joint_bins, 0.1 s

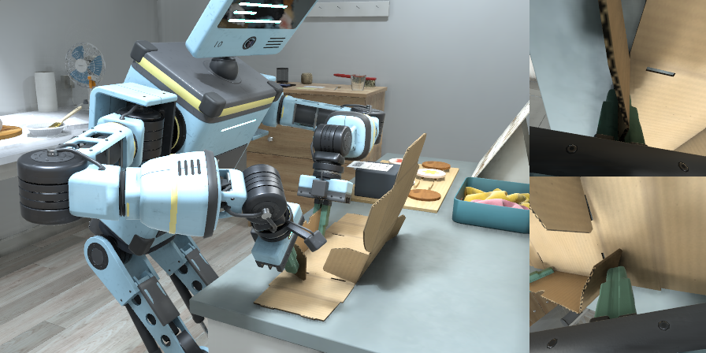R joints 111 77 -86 115 115 -65 32, 437 -282 33, 1 57 -82, -2 -82 -58, 0. L joints 113 16 -87 110 -98 73 3, 409 -67 18, 0 -34 -94, 100 -1 0, 3. Torso joints 350. Base. Camera 780 -1100 447, -42 87 -27, 90 44 1

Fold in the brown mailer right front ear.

128 124 128 128 126 129 132 0 128 128 128 128 128 128 128 1 128 128 128 128
